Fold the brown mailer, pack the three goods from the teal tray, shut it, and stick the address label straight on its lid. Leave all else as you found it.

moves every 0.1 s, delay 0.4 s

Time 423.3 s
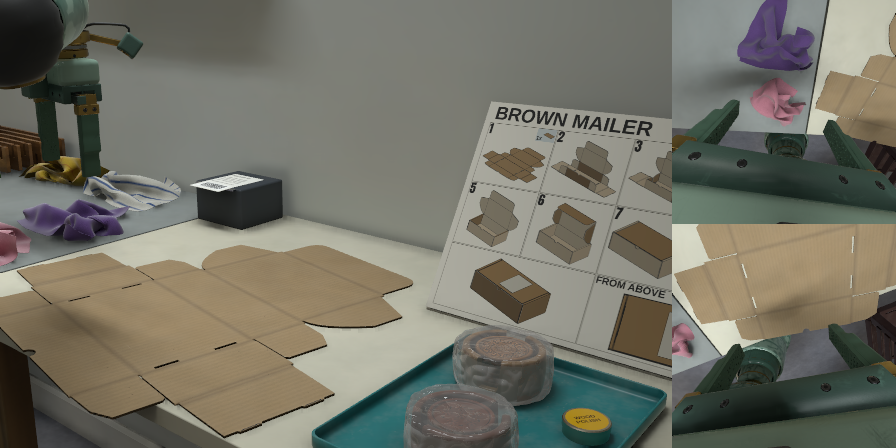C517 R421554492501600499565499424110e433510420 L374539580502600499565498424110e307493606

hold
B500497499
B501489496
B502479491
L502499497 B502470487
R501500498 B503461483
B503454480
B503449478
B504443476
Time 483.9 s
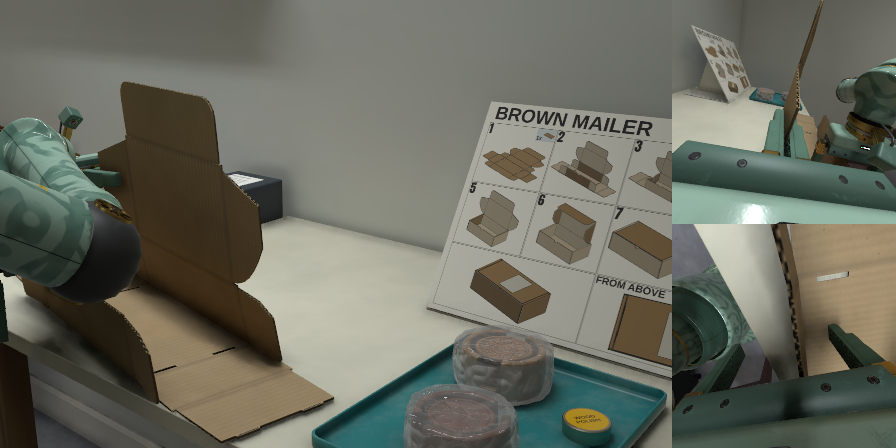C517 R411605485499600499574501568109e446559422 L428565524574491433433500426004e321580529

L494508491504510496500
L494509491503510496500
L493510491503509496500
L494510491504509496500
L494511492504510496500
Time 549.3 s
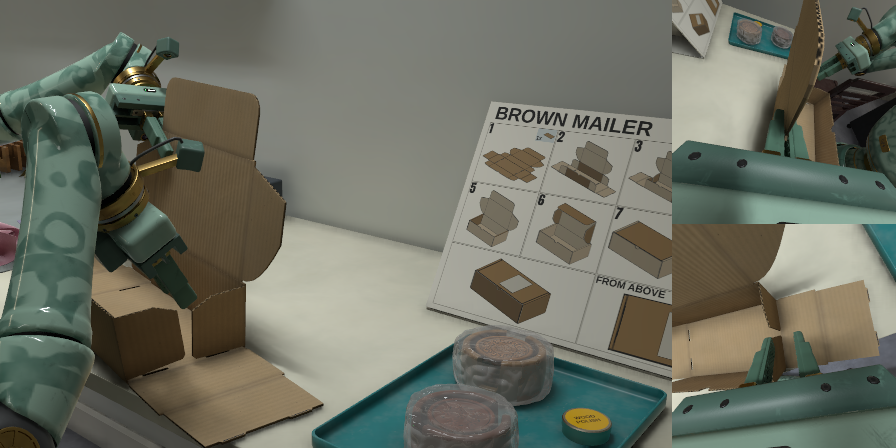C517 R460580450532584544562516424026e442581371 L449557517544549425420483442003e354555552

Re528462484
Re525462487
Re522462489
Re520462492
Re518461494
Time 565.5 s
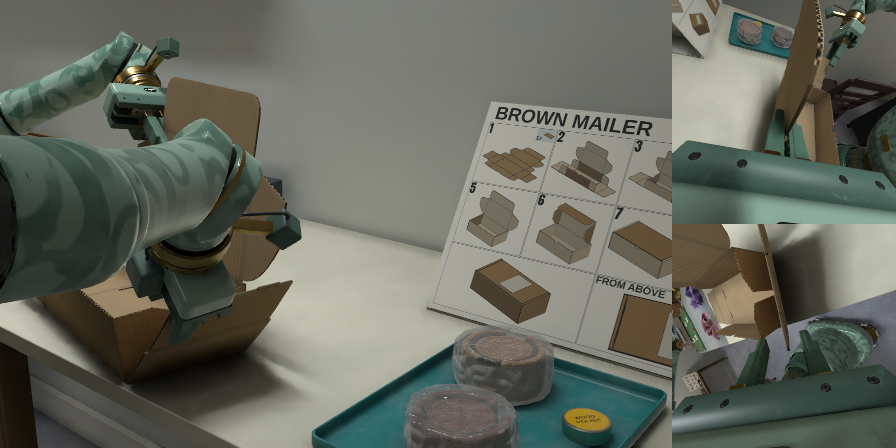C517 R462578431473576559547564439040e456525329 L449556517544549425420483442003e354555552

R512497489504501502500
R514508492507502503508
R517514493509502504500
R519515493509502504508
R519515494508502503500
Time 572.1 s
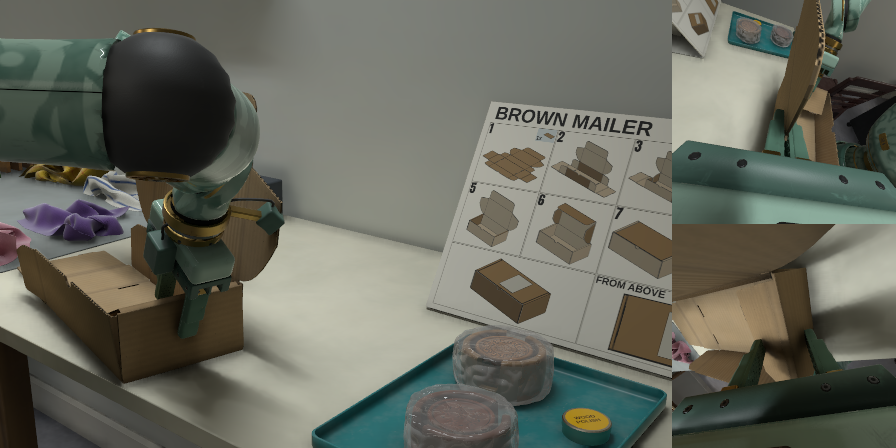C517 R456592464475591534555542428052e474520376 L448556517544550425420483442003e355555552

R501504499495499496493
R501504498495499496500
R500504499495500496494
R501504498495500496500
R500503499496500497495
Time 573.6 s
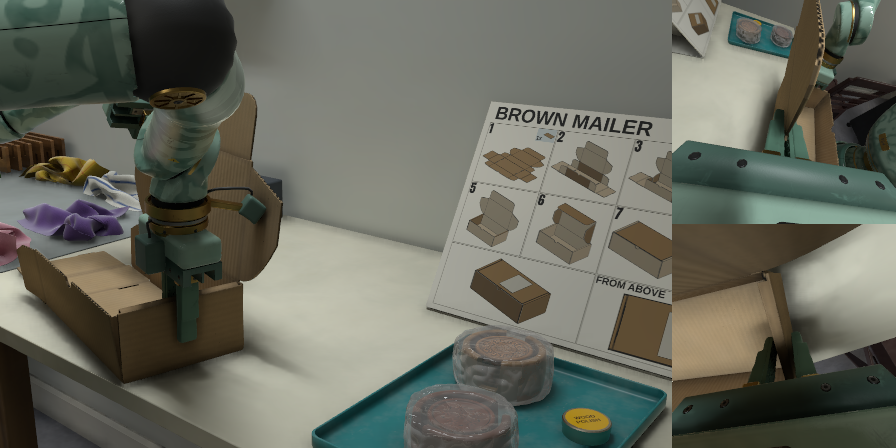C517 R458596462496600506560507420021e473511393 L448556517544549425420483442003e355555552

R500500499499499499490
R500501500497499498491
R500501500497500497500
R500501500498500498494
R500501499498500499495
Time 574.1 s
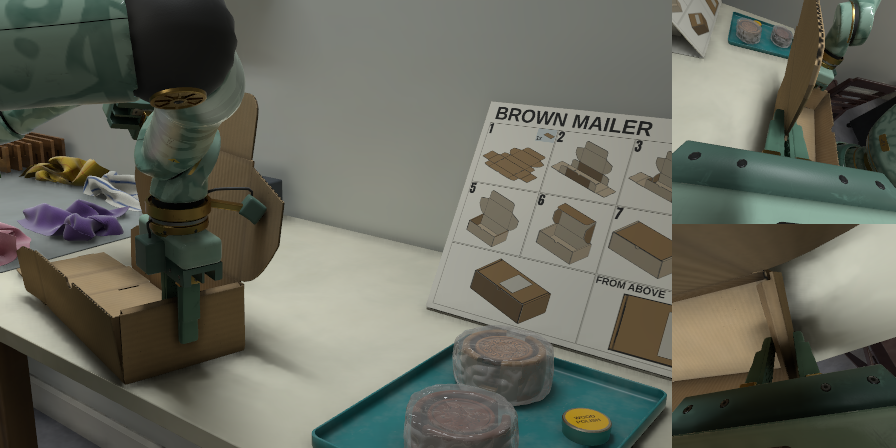C517 R458596461497600506560507420017e473510394 L448556517544549425420483442003e355555552

R500501499498500499495
hold
hold
hold
hold
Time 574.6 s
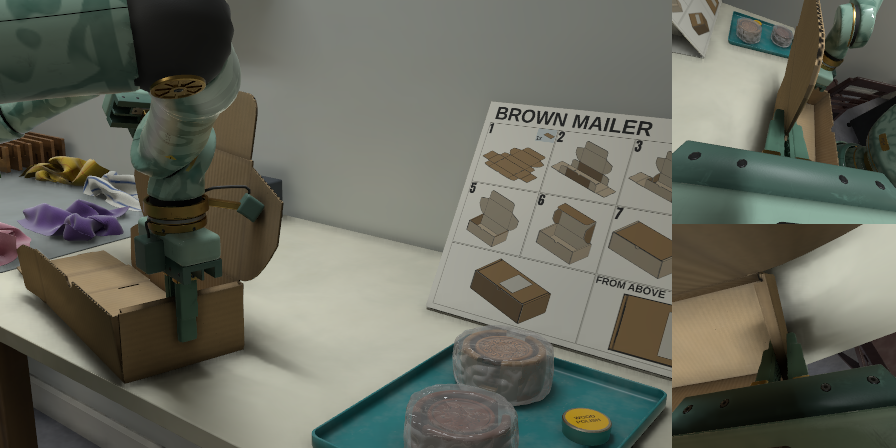C517 R459597461501600501560500420009e472509397 L448556517544550425420483442003e354555552

hold
R499503499
R499505499
hold
hold
hold
R499503500500499500519
R499502500
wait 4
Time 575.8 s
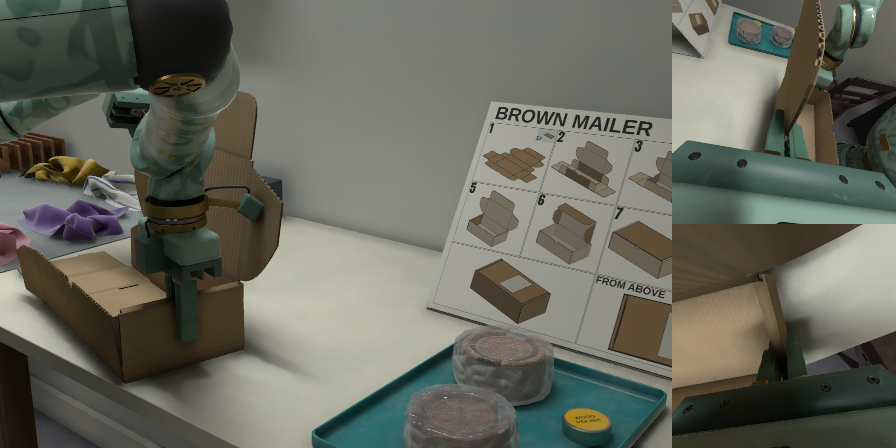C517 R459597461501600500560500420009e472509397 L448556517544549425420483442003e354555552

hold
R500499500499500500480
hold
R498499502
R499499501500500500497
hold
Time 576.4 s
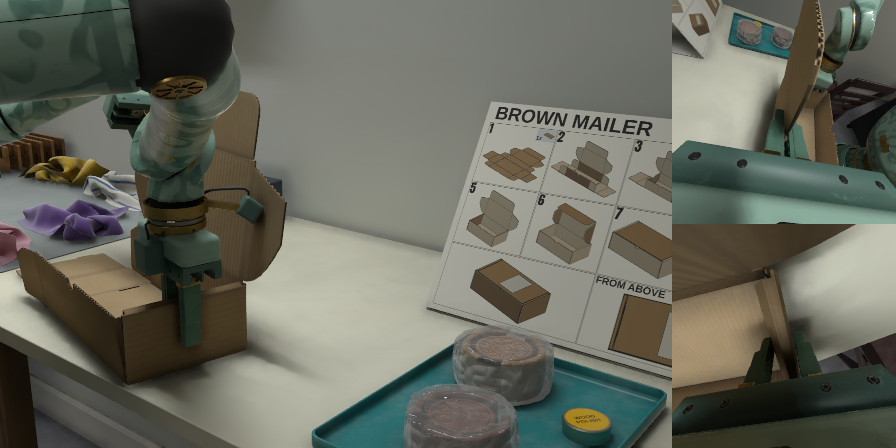C517 R459597461501600500561500420026e472509397 L449557517544549425420483442003e354555552

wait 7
R498501501
R498502501
R498504501e499499504
R498506500
R499508500
R499510500
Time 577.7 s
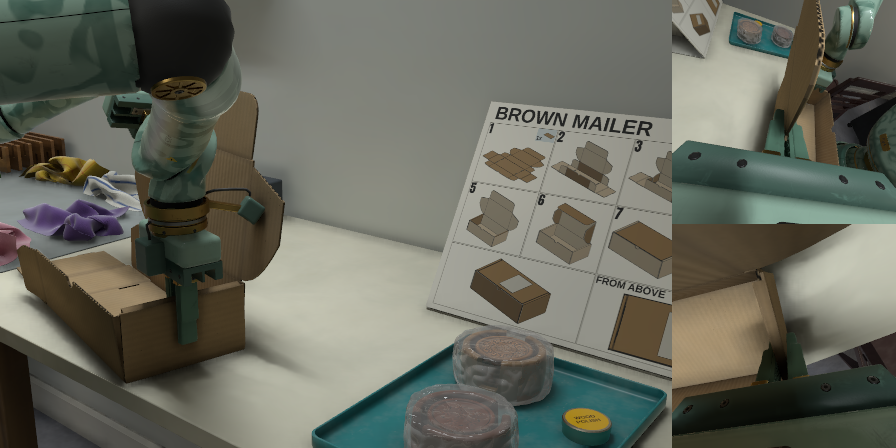C517 R459597461500600500560500420009e472510397 L448556517544550425420484442003e354555552

R499511500
R499512500
R499512500
R499508500500499500506
R499508500499499500504
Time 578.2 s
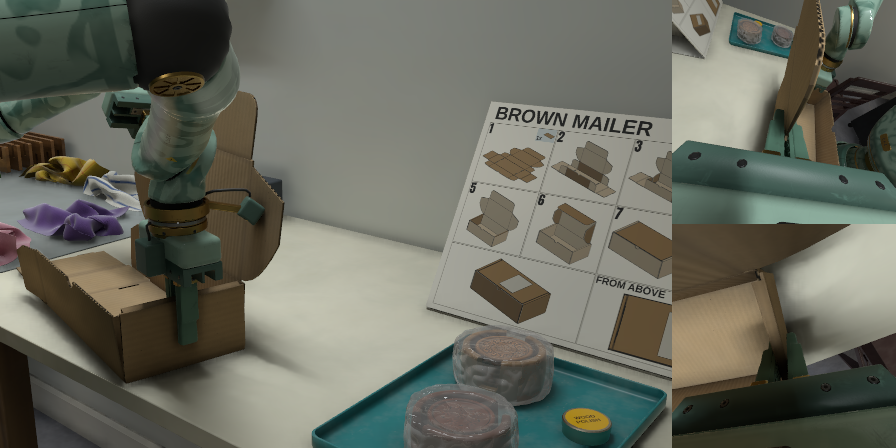C517 R459598461500600500560500420009e472509397 L448556517544550425420484442003e354555552

R499506500499500500506
R499505500500499500504
hold
hold
hold
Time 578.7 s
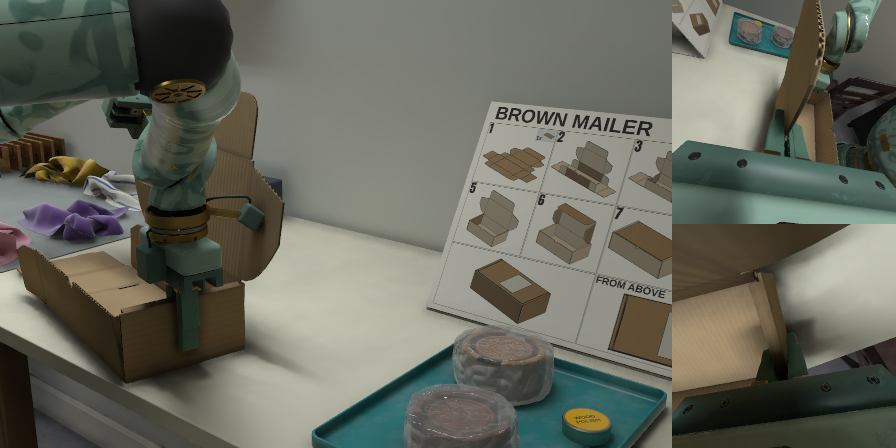C517 R459599461501600500560500420009e472510398 L448556517544549425420484442003e354555552

hold
R498502500499500499514
R498500499499500499508
R500498499
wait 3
R499500500502500498500
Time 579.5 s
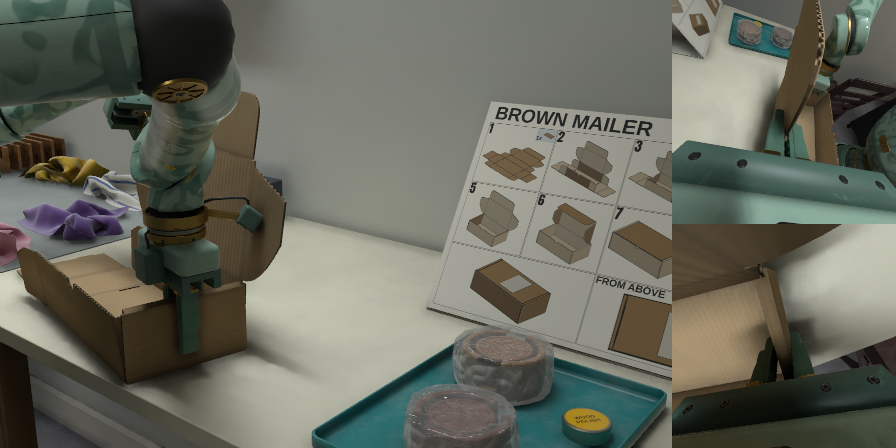C517 R459600461501600499560499420018e472510398 L449556517544549425420483442003e354555552

R499500500503500496500
R499501499505500493500
R499502499506500491500
R499502499507500491500
R500502500507500491500
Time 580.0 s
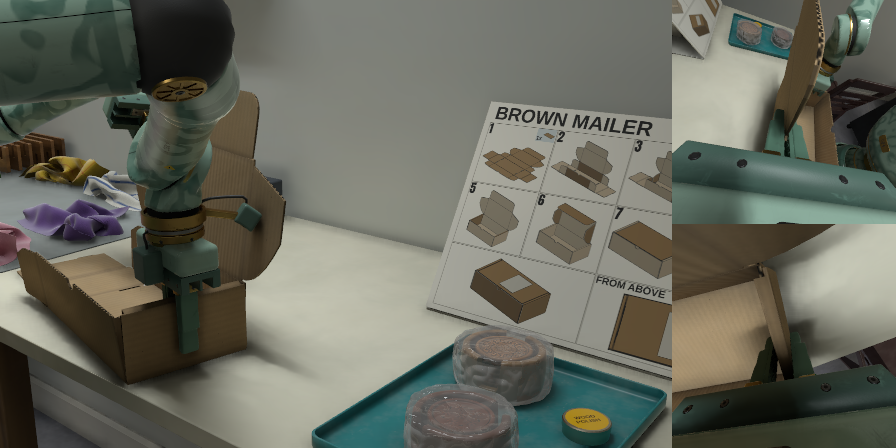C517 R459600461503600501560499420018e472510398 L449556517544549425420483442003e354555552

R499501500507500492500
R499501500506500493500
R499501499504500494500
R500500500503500495500
R500500500
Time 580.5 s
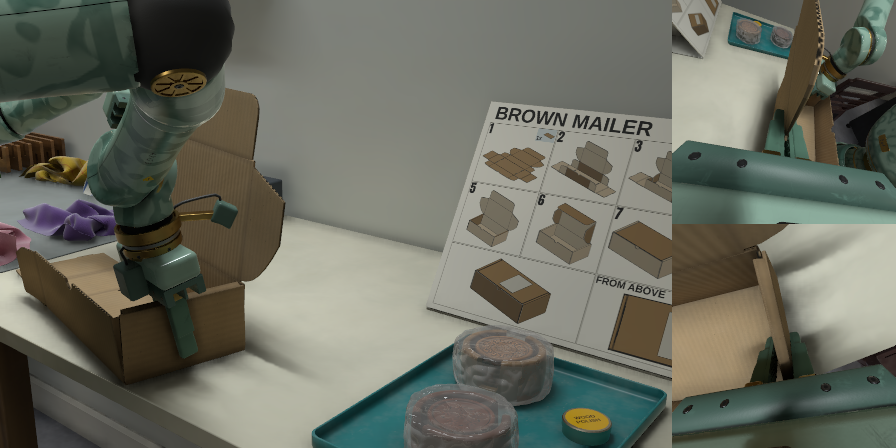C517 R458601461519597513560499420018e472509396 L449556517544549425420483442003e355555552

hold
hold
hold
R500500499499500499491
R500500499498500499500
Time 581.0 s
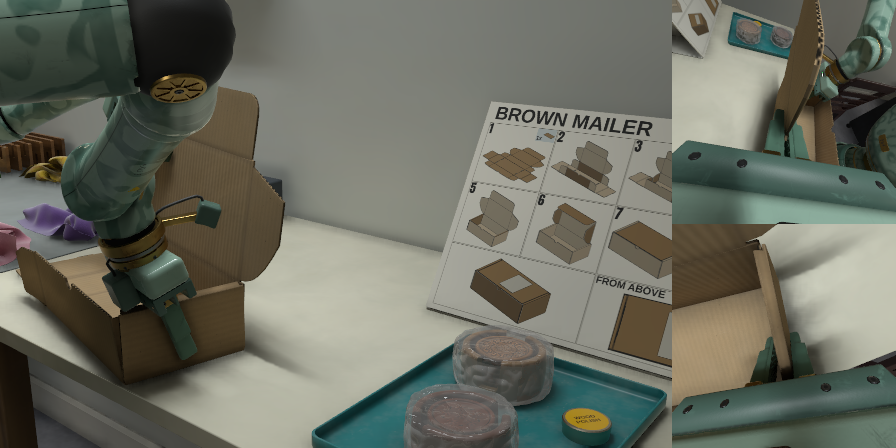C517 R458601461527594520560500420017e472510396 L449557517544549425420483442003e355555552

R499500500499499499497
hold
R499500500499500500497
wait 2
R500502500498499498500
R500504500497499498500
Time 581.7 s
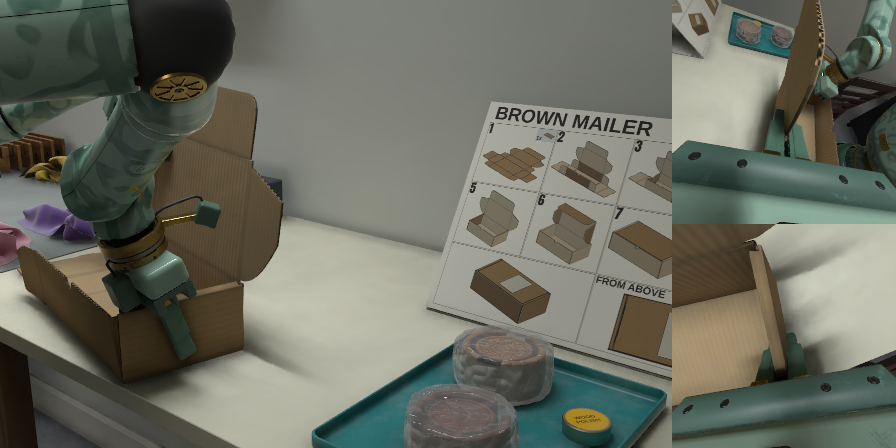C517 R458601460527594519560498420009e472510396 L448556517544549425420483442003e355555552

R500507500
R500509500 L501500499500499500500
R500512500 L501500499
R500513500497500499504
R500512499
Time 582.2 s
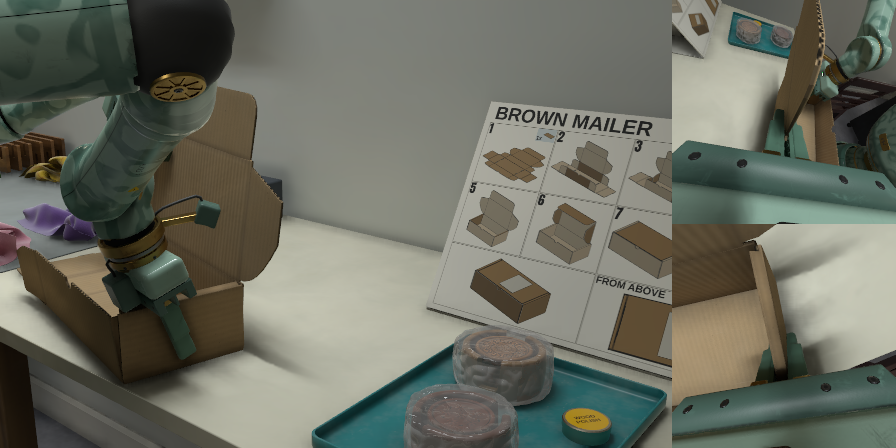C517 R458601460528594519560498420009e472510396 L448556517544549425420483442003e354555552

R501511499
hold
R501510499
hold
hold
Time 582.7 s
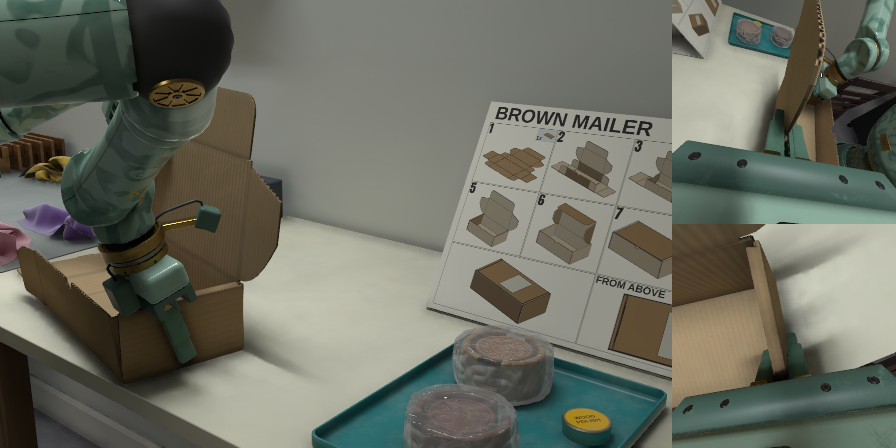C517 R458602460528594518560498420010e472511396 L448557517544549425420484442003e354555552

R500511500499500499500
R500513500
R500514500499500499500
R500514500
R500514500
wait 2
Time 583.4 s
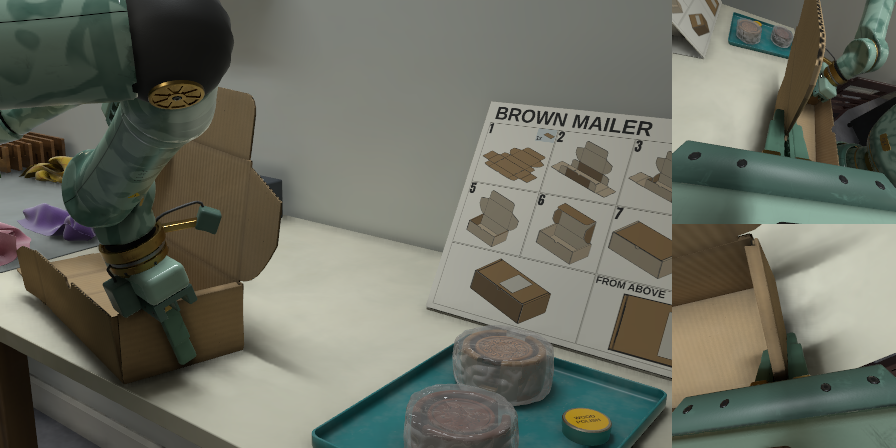C517 R458603460527594519560499420010e472511396 L448556517544549425420484442003e354555552

hold
hold
hold
hold
hold
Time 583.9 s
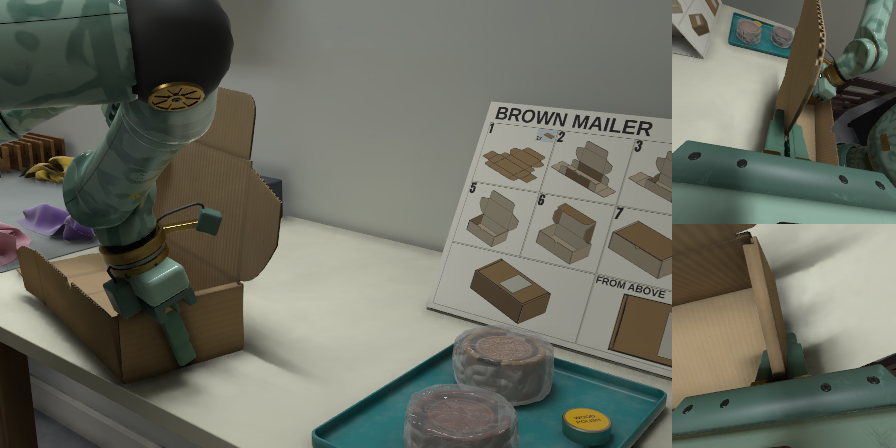C517 R458603460527595518560499420009e472511396 L448556517544549425420484442003e354555552

hold
hold
R500513500499499498515
R500513500500499498509
R501512500500500498500
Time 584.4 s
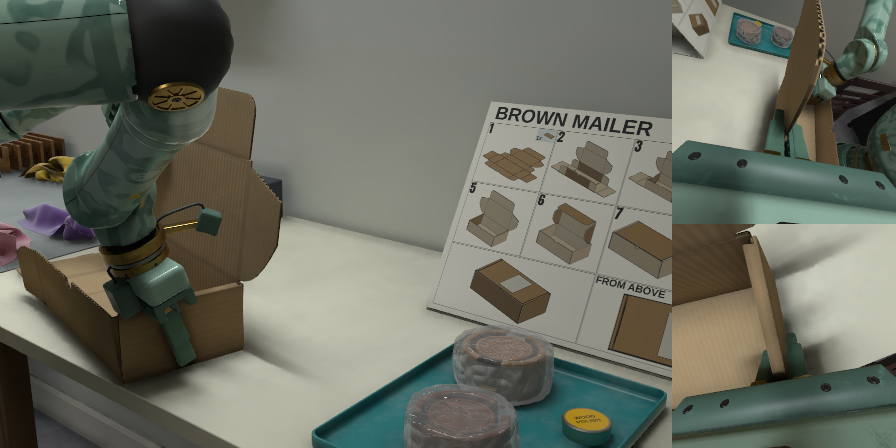C517 R458603460527595518560498420010e472511396 L448556517544549425420484442003e354555552

R501511500
hold
hold
hold
hold
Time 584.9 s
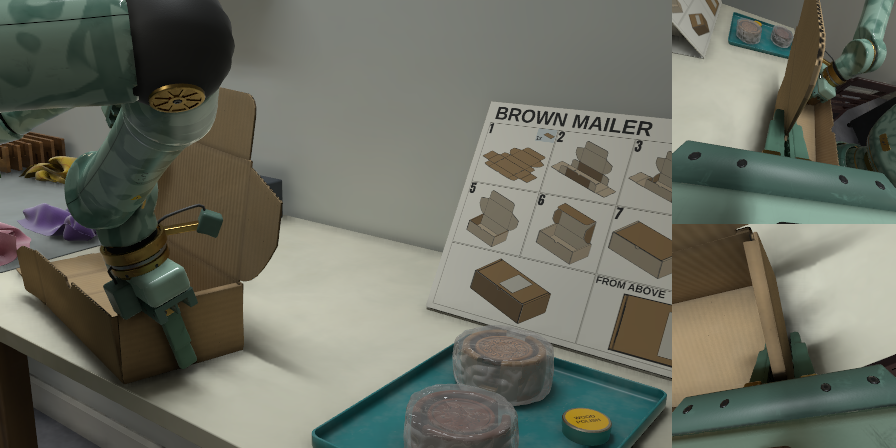C517 R458603460525595518561499420019e472512396 L448556517544549425420484442003e354555552

R501506501501501497500
R500501501502501498500
R501496501
R501493501
R501493501
R500496500
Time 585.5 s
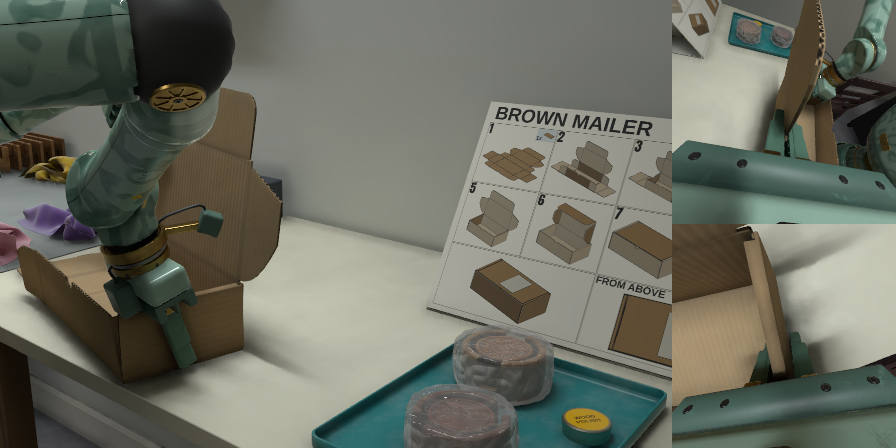C517 R458603460525595518561500420019e472512396 L448556517544549425420483442003e354555552

R500498500
hold
hold
hold
R498495498502500497504
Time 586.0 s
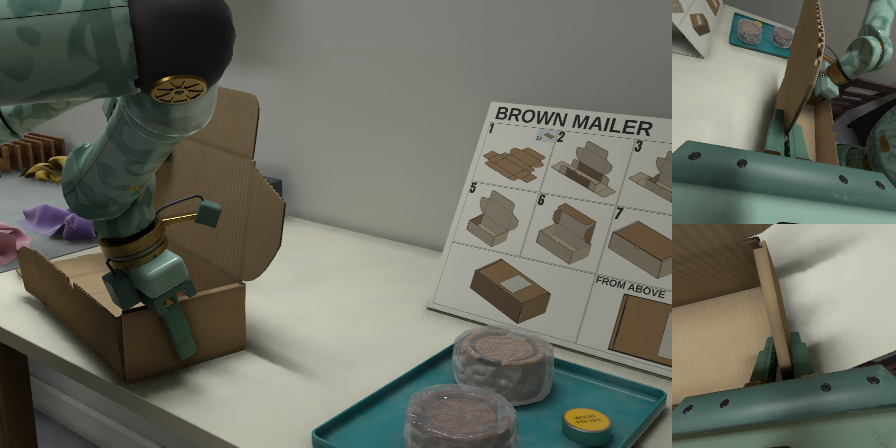C517 R458601461527594519560499420019e472510396 L449556517545549425420483442003e354555552

R496490495505500494500
R493488493507500491500
R490490492508500488500
R490492493508500488500
R492494494508500490500e502517498
R494496496507500492503e503521495
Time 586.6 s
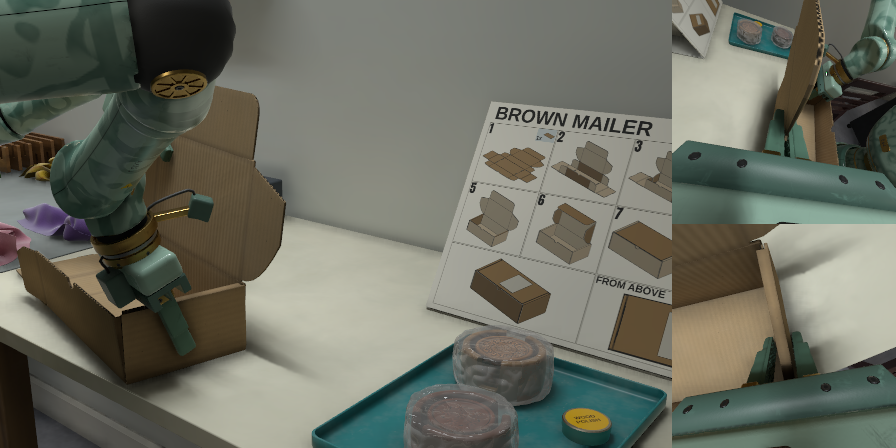C517 R457598460531592522560499420023e472509395 L449556517544549425420483442003e354555552

R496497497505500494500e501517497
R497498498502500497495
hold
hold
hold
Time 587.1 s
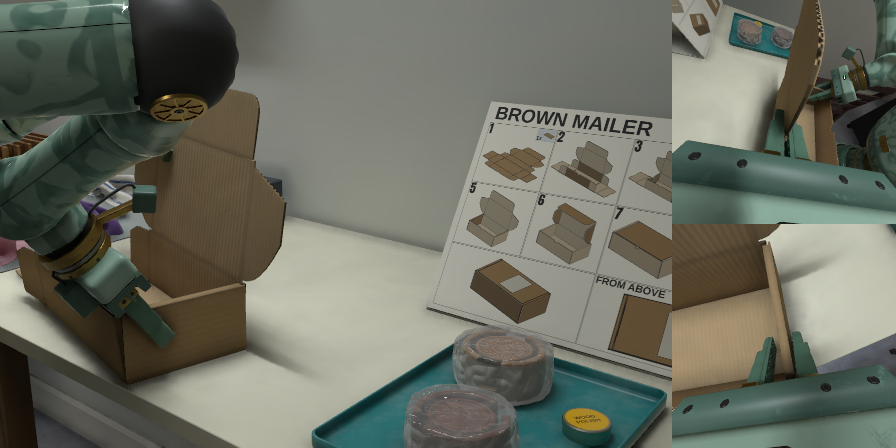C517 R453594456548580536560500420026e473515394 L449556517545549425420483442003e354555552

hold
hold
R500500500500500500480
hold
hold
hold
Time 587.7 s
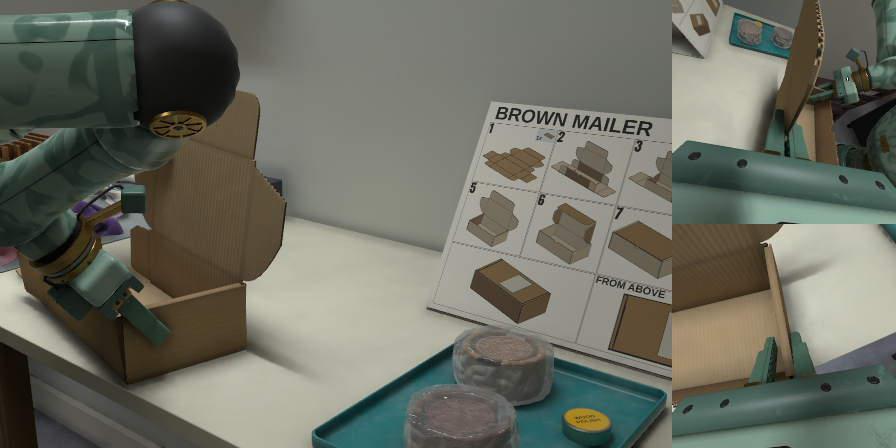C517 R452594456550579537560499420020e473516394 L449556517545549425421483442003e354555552

hold
hold
L500500498499500500537
hold
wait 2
L498497504
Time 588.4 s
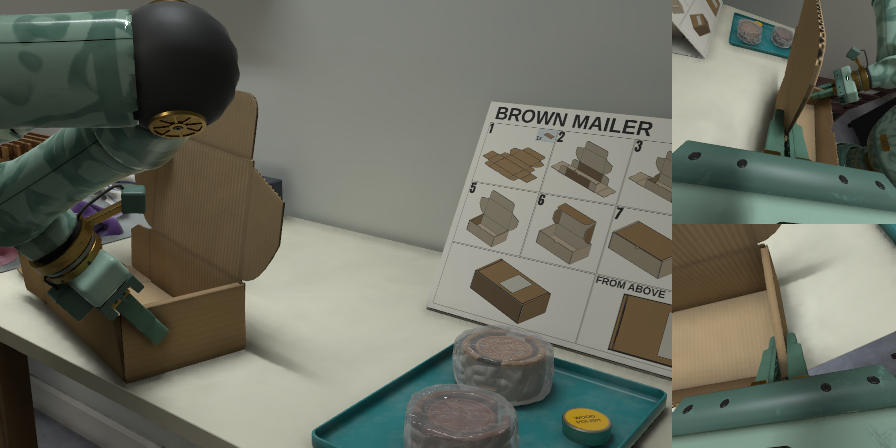C517 R452594456550579536560499420009e473516394 L448556517544549425420483442017e354555552

L494493511
L489488518
L483484523500500500503
R500500500 L479483524501500501500
R501499501e501506495 L477487523503500502495
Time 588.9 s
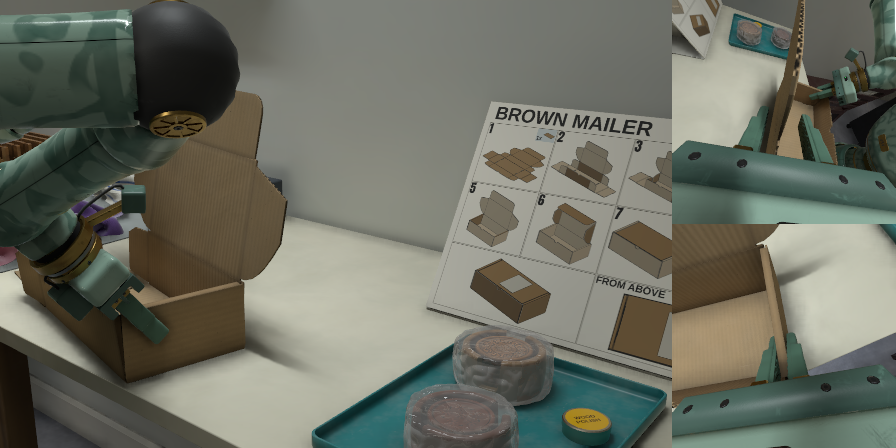C517 R452594456550579537560499420009e473516394 L448556518544549425420483442040e354555552

R503499502 L476496515506500503500
R505499504e501508494 L473507502510500504500
R506499505 L471515493512500506500
R507499505 L469517490513500507500
R508499507 L471517491514500507497
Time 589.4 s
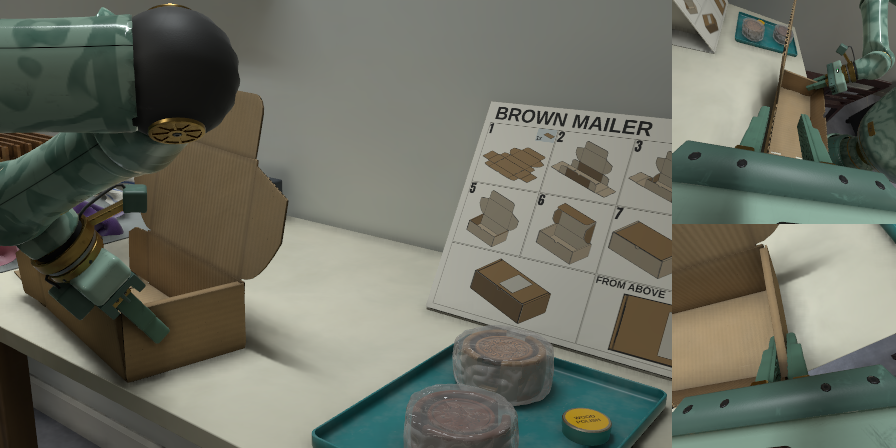C517 R453594457550579537560499420009e473517392 L436549531544553428421484441038e344546558

R507499507 L474516493514500506507
R507499506 L478516494513500506500
R506499505 L483515493513500506500
R505499504 L486515492513500507500
R503499502 L487515492513500507500
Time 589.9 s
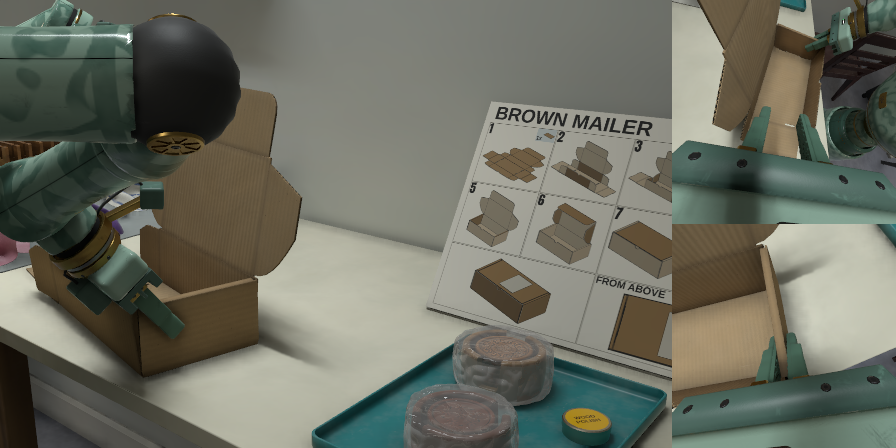C517 R457593460550579537560499420009e473518391 L421558527537574444423491437035e330540559

R501499501 L487516492513500507496
L487516492513500506500
L487515492513499506493
L487514493513499507500
L487513493514500507500
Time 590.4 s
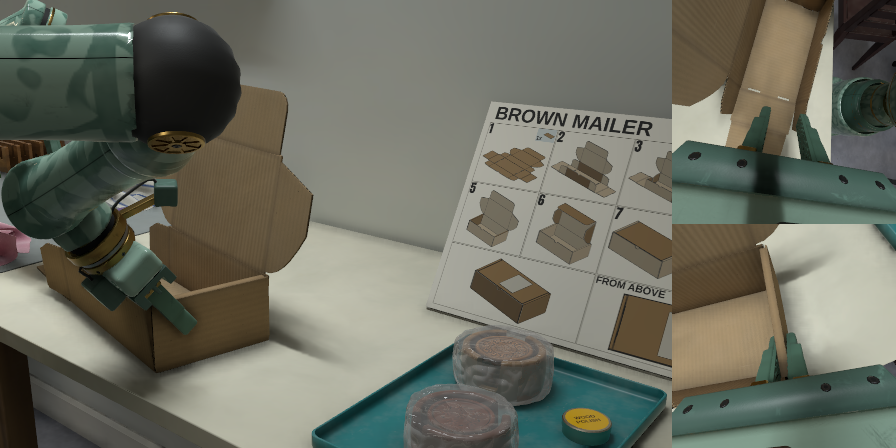C517 R459593462550579536560499420009e473518391 L413567523527590465424497435033e329538560

L487513492513500506500
L488513492512500506500
R500499500 L490511493512500506500
L492509494510500505500
L493507495507500503500
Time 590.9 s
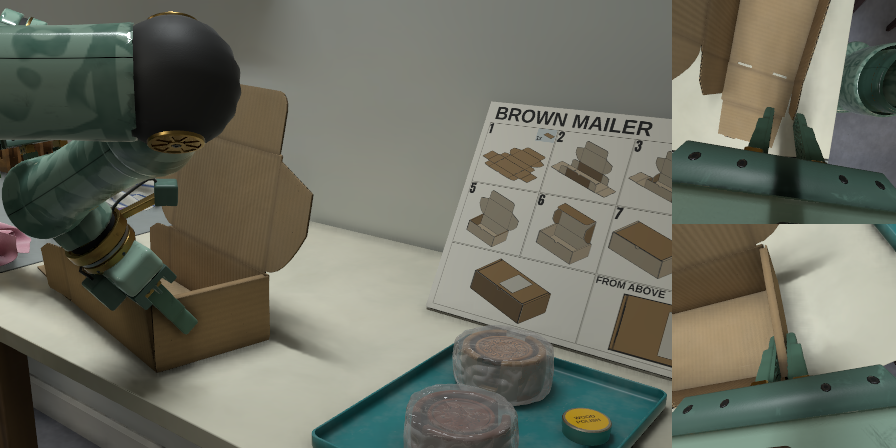C517 R459593462550579536560499420009e473518391 L406574519517598487425505434026e333538560

L495504496504500502500
L497501498502500501500
hold
hold
hold
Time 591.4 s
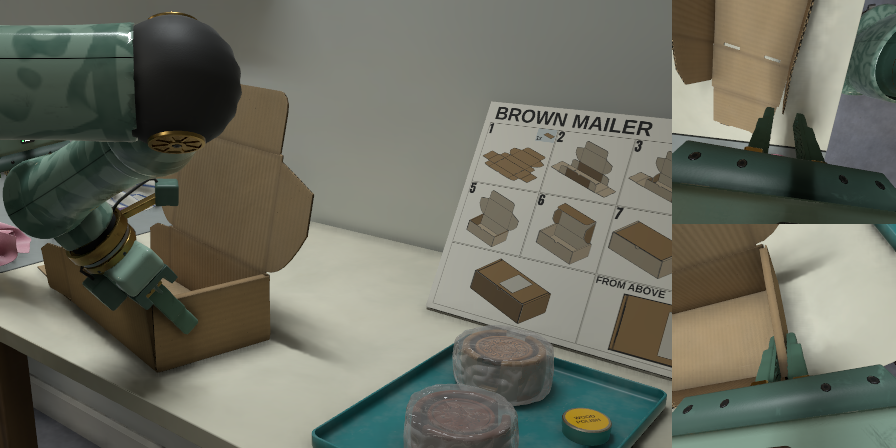C517 R459593462550579536560499420009e473518391 L402580516509599505424510435026e342540560

R499500500 L500510502499497501500
R499501500 L501519504498495502503
R500502500 L501522505498496502500
R500502500 L502521503499498501495e494516495
L502521502
L502521501
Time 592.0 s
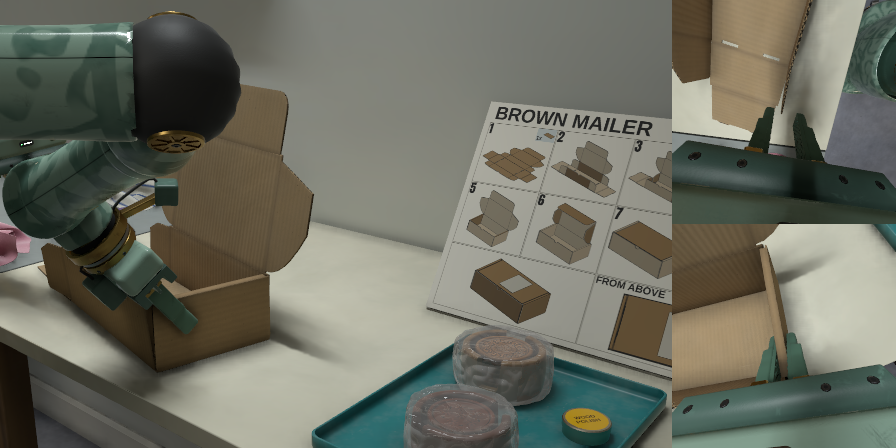C517 R459593462550579536560499420009e473518391 L402582516508600506425510434026e342540560

L501513500
hold
hold
hold
hold
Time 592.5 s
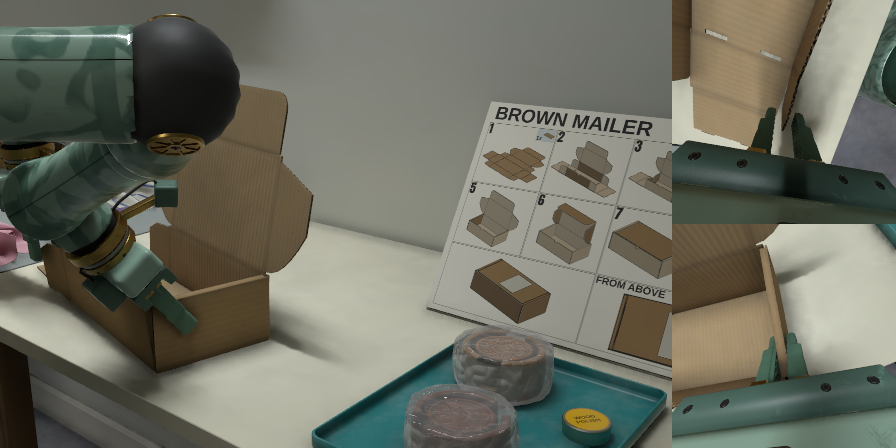C517 R459594462550579537560499420009e473518391 L403594518506600504428507431022e339548557

hold
L500499500500500500478
hold
hold
hold
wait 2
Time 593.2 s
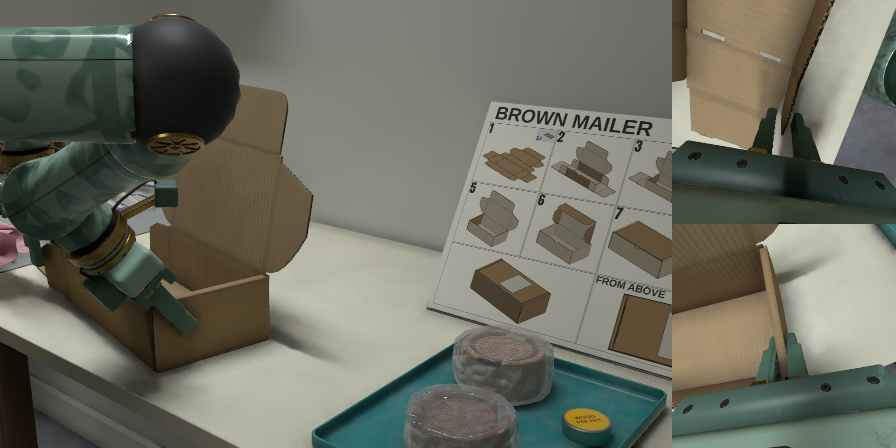C517 R459594462550579537560499420009e473518391 L403595518506600504428507431005e339549557

L500500501500504500500
L501500503500508500500
L503500504501512500500
L505500505501516501500
L506500506501517501500
L506501506501517501500
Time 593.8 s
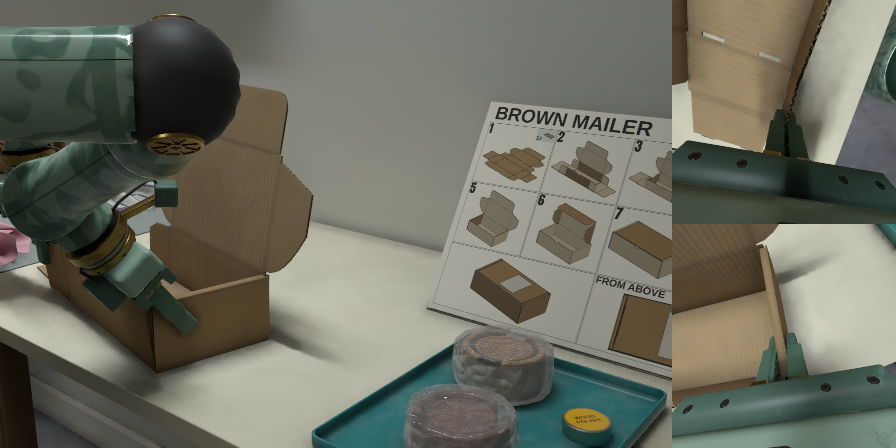C517 R459594462550579537560499420009e473518391 L403595518506600504425507434002e339549557

L507501505501517500500
L507501505502518500500
L508501504502518501500
L508500503502517501500
L508500503502517500500
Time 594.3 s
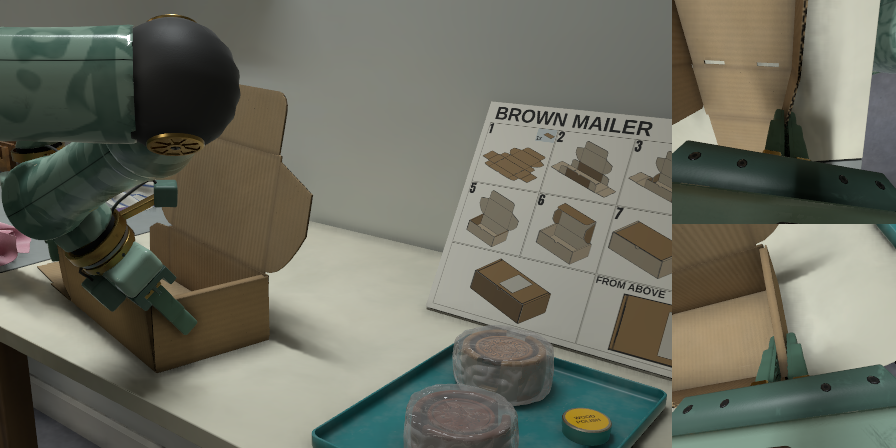C517 R459594462550579537560499420009e473518392 L406595520506600504409507459002e340549557

L508500502502517500500e506507497
L508500501502518501500
L509500501503518501500
L509499500503518500500
L510499499502517500500
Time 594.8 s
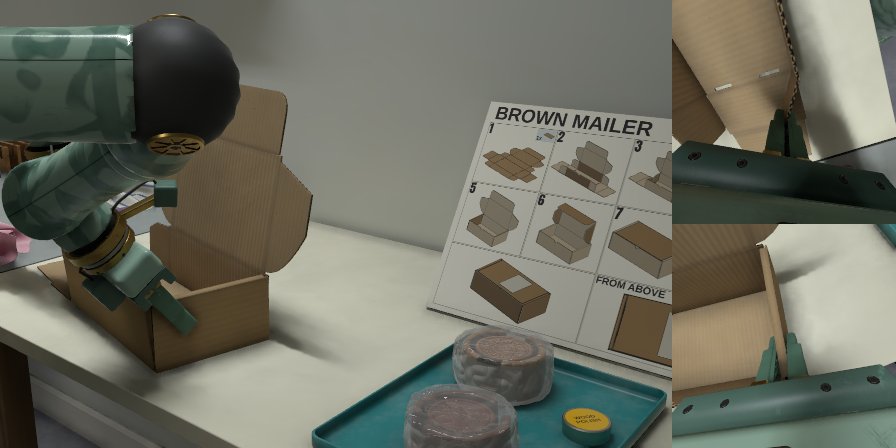C517 R459594462550579537560499420009e473519392 L411594521506600505400506493002e344552556

L510499499502517501500
L509499498502517501500
L508499497502517501500
L508499496502517501500e508507494
L507500496502516500500
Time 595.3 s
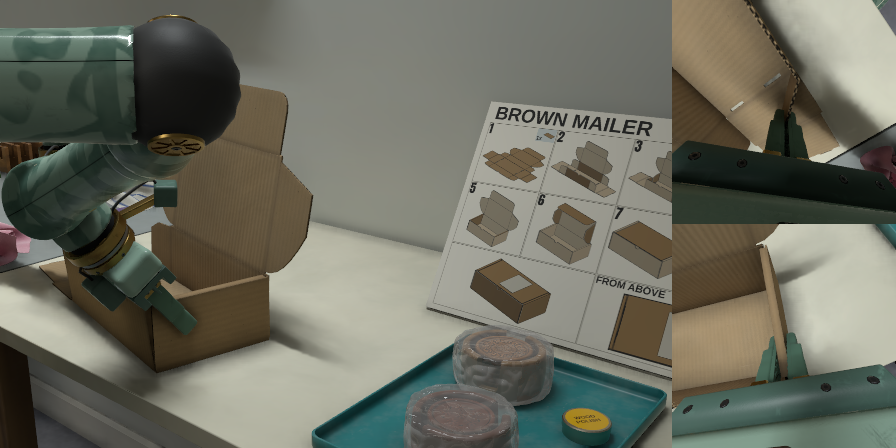C517 R459594462550579536559499420009e474519392 L415594520506600506404504527002e349554554

L506500496502513500500
L505500497501510500500
L504500498501507500500
hold
hold
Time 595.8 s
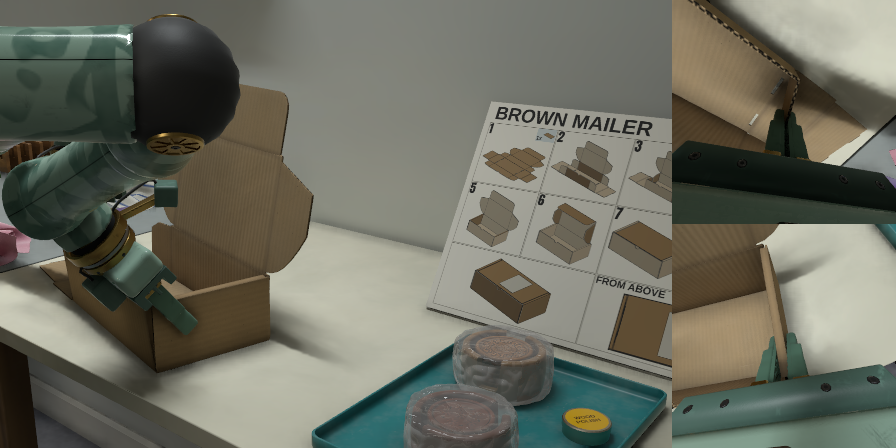C517 R459594462550579536560499420009e473518391 L419594518506600507417502555002e353556552

hold
L502499498501504500500
L504499496501509500500
L505500494502513501500
L505500493502516501500
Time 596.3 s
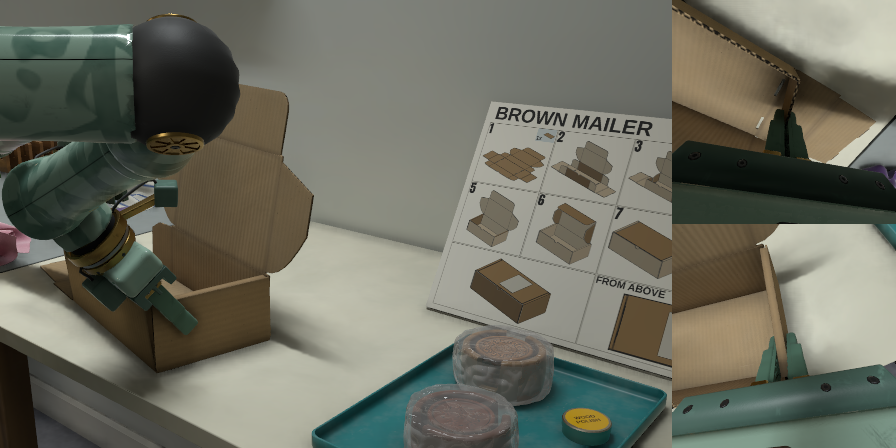C517 R459594462550579536559499420009e473518392 L420594518507600507420501560002e354557551

L505500491502517501500
L504500491502517501500
L504500491502517501500
L505500491502518501500e508507493
L504500491502517501500
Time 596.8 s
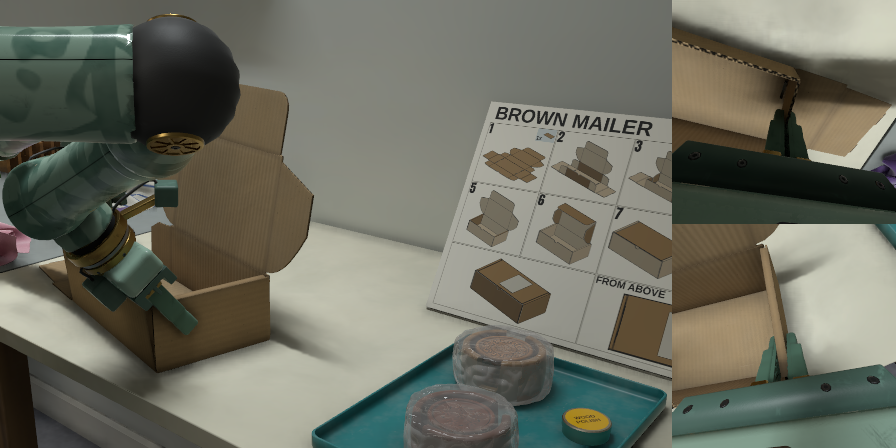C517 R459594462550579537560499420009e473518391 L422594514506600507439498579002e358558550

L503500491502517501500
L502500491501518501500
L502500491501518501500
L502500491502517501500e507497500
L501500491502517501500
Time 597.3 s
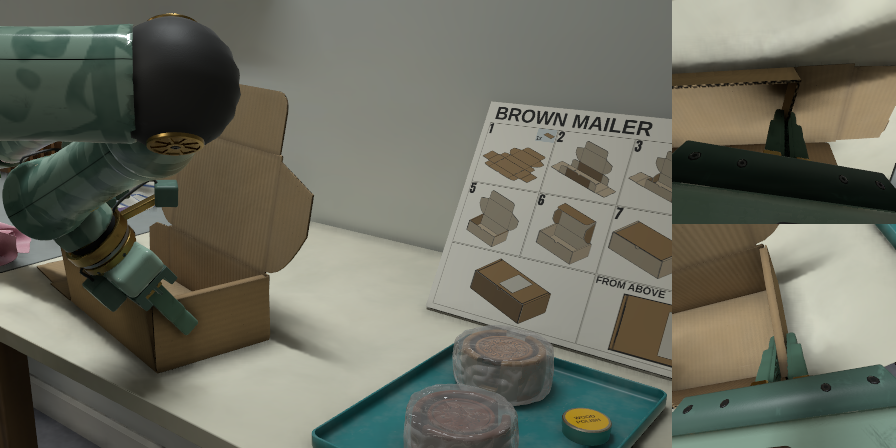C517 R459594462550579537560499420009e473518391 L423594510507599508466495594002e361560547

L500500491502518501500
L500501491502518501500
L499501491501518501500
L498502491501517501500e503498500
L498502492502516501500
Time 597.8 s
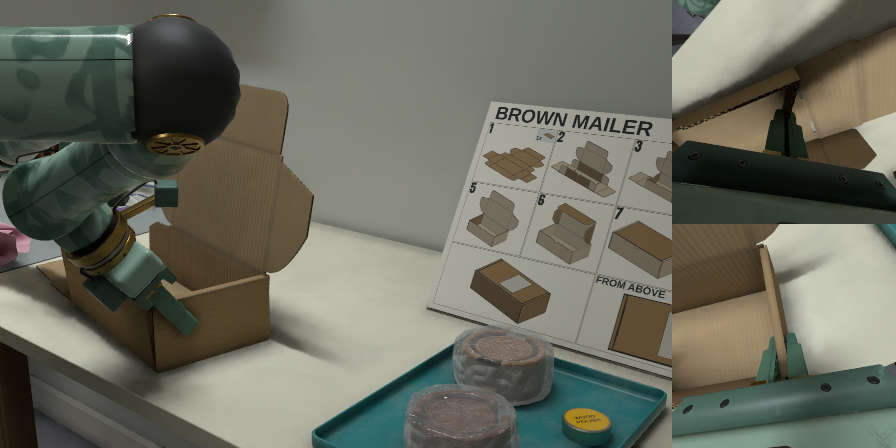C517 R459594462550579537560499420009e474518391 L423594506507599508500492600002e364560546

L498501494502514501500
L498501495501511501500
L499500496501508501500
L500500498501504500500
hold
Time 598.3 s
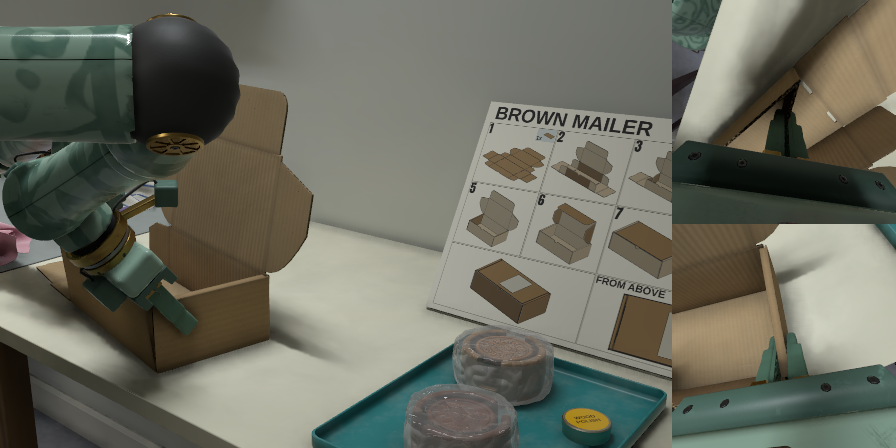C517 R459594462550579537560499420009e473518391 L422595502508599508533489594002e366560545

L500500500
hold
hold
hold
hold
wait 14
